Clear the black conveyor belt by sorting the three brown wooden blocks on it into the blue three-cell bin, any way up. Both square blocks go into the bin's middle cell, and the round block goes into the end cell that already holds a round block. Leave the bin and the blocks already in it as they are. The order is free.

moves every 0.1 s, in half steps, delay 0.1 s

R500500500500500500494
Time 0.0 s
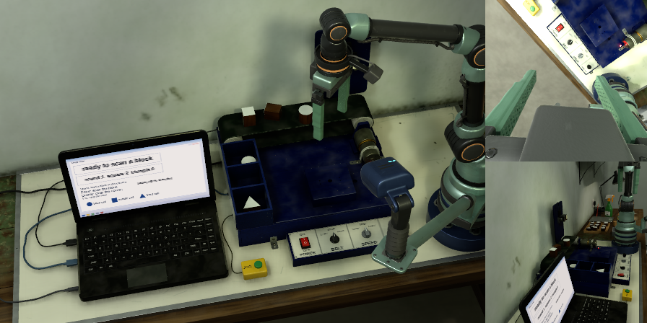C547 R531782533500600501558499582080

R501506510
R499514525500500500488
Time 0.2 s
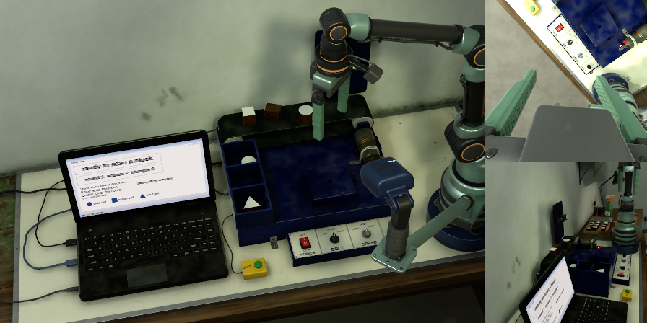C547 R531782533500600501558499582074

R498528548
R496540566500500500493
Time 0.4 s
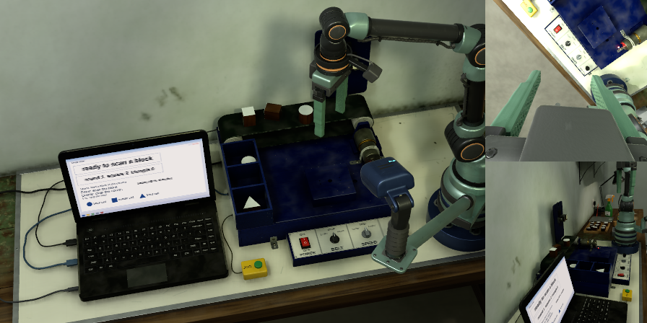C547 R531784537500600501558499582068

R496550578
R496558583
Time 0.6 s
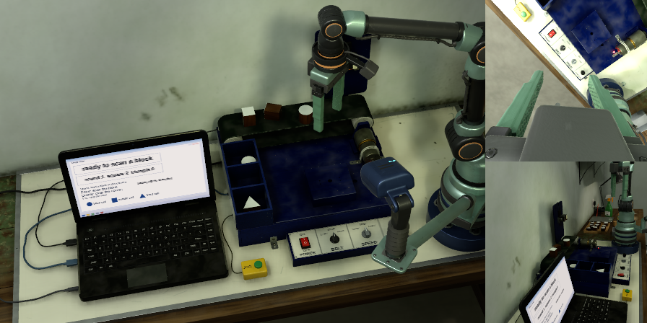C547 R531790546500600501558499582061

R496560583
R494562582
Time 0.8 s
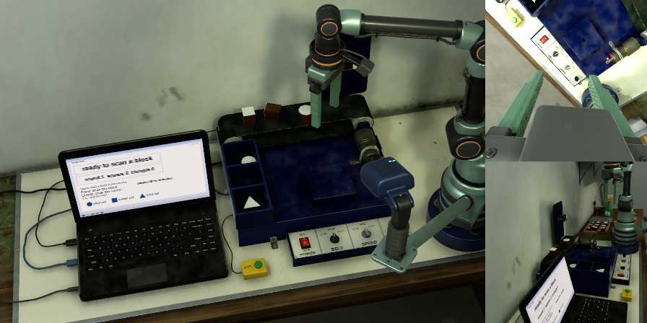C547 R530797555500600501558499582061

R491560582
R488562584
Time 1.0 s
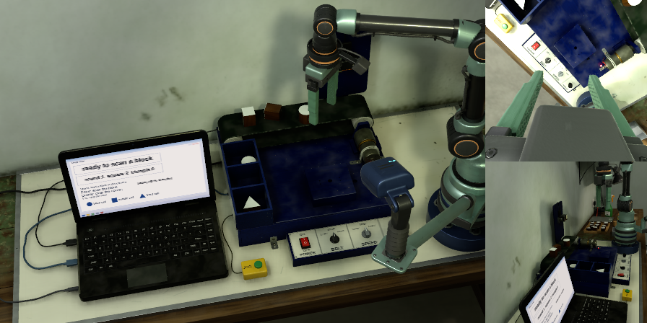C547 R529803564500600501558499582061

R490562586
R493562589
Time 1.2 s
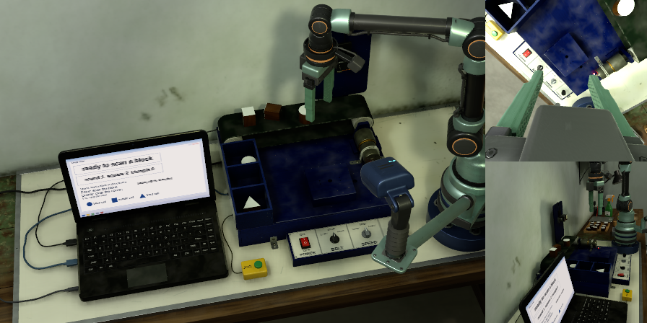C547 R528808570500600501558499582061

R493562586
R491564585
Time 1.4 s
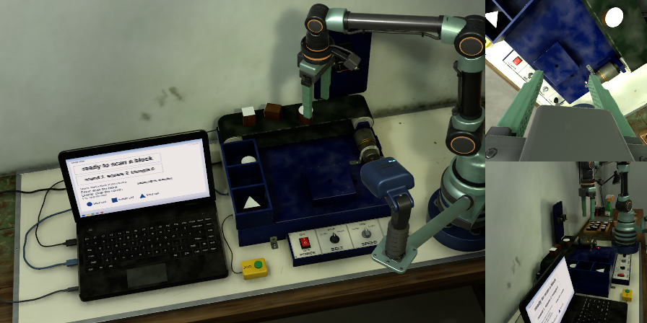C547 R528814580500600501558499582061

R491564582
R490562580
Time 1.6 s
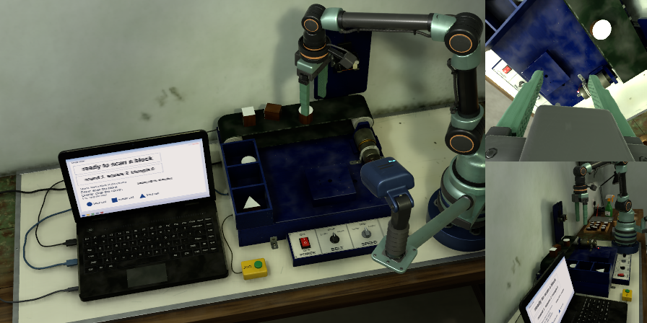C547 R527823590500600501558499582061

R487562577
R487564572
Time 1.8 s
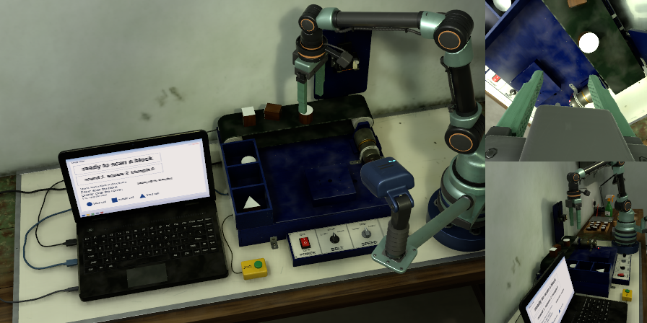C547 R526828597500600501558499582061

R491554558
R496542542
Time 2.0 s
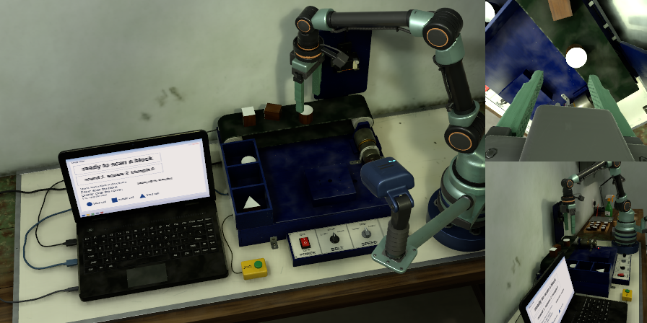C547 R525835605500600500558499582061

R498524524
R498510510
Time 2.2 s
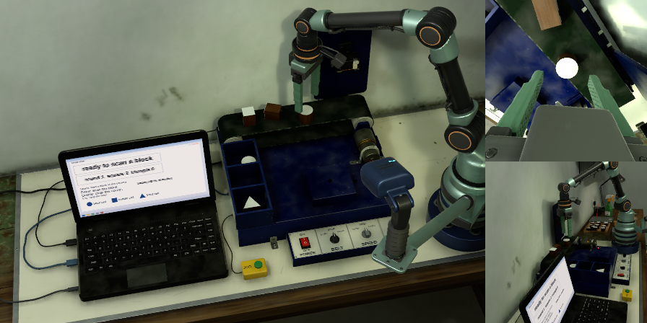C547 R524838608500600501558499582061

R499502501
hold
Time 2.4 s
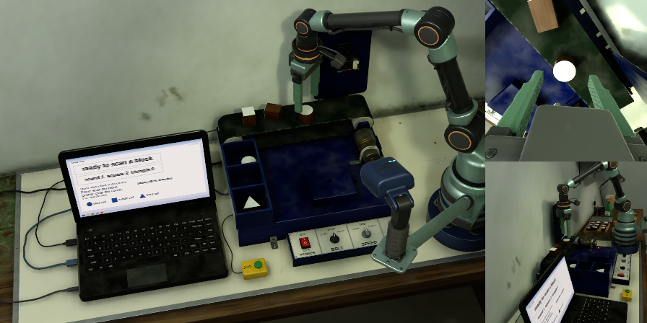C547 R524839608500600501558499582061

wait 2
R500500500500488500500
R500502500500474500500
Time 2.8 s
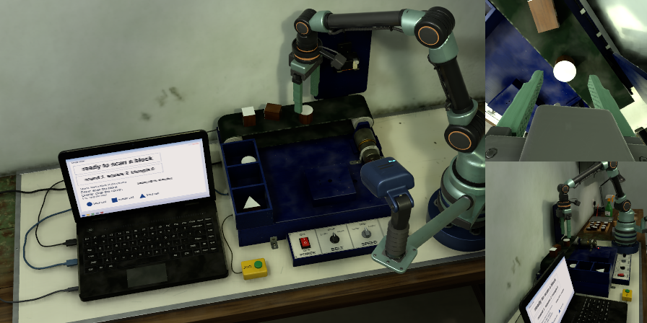C547 R524839608500600501557499582061

R499504499500468500500
R497506497500468500500
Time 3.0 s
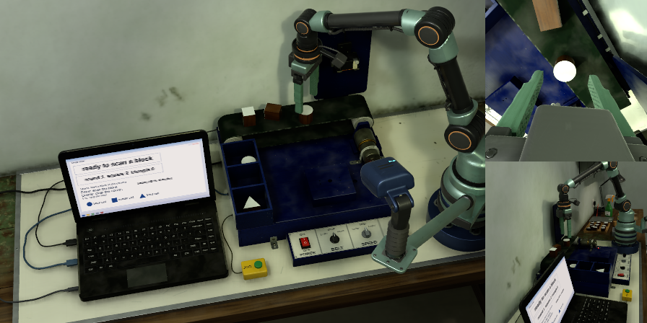C547 R524839608500600501548499588061

R497506497500468500500
R499508499500470500500
